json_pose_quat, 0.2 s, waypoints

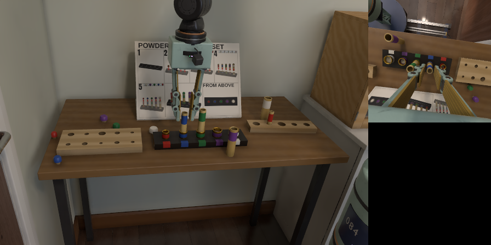R 587 -360 915, 0 0 -100, 100 0 0, 33. Base. Camera 766 509 1368, -18 -86 -48, -98 17 6
{"arm": {"position": [0.587, -0.360, 0.915], "rotation": [0.002, 0.707, 0.707, 0.000], "gripper": 0.033}, "base": [0.000, 0.000, 0.000]}

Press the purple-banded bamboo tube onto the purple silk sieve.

{"arm": {"position": [0.586, -0.359, 0.939]}}
